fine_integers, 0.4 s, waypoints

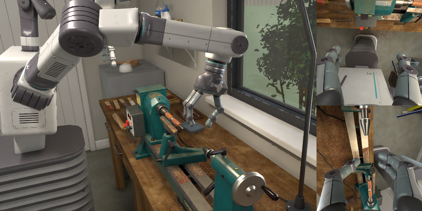R 514 -488 323, -32 0 -95, -95 0 32, 42, tips 0 -30 145, 12 29 146, -12 29 147. L 340 -62 463, -1 0 -100, 0 -100 0, 126, tips 0 75 145, 12 -74 147, -12 -74 147. Camera 166 -1223 660, 28 90 -33, 95 -32 -8
51428,-48787,32346,20493,-20444,-3401,4189,0,-3010,14519,1151,2870,14646,-1152,2908,14709,33952,-6234,46321,-31394,-22,186,12610,0,7516,14543,1152,-7410,14652,-1152,-7410,14652

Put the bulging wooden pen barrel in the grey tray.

51122,-48731,29821,20537,-20487,-3331,4211,0,-3041,14525,1152,2948,14722,-1152,2934,14732,33464,-6241,43662,-31396,-3,56,12610,0,7516,14543,1151,-7410,14652,-1152,-7410,14652
